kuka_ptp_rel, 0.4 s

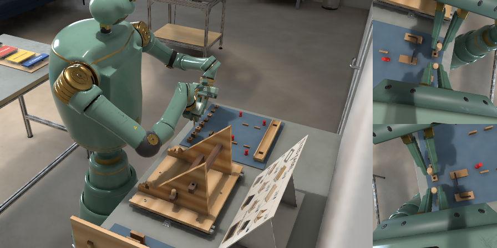R joints 57 2 -76 99 78 -90 31, 351 160 103, 6 50 -87, 99 -12 0, 14. L joints 19 49 -20 120 116 -112 -19, 357 221 102, -5 -49 -87, -99 11 0, 14. Torso joints 386. Base. Camera 753 -1193 1037, -25 79 -56, 95 32 2

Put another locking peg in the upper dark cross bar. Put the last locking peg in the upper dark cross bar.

R: PTP_REL {A1 0.77, A2 1.47, A3 0.42, A4 2.17, A5 1.42, A6 -0.96, A7 0.98}
R: GRIP(0.5)
L: PTP_REL {A1 1.83, A2 0.15, A3 -0.81, A4 -0.49, A5 1.02, A6 -0.50, A7 0.80}
L: GRIP(0.5)
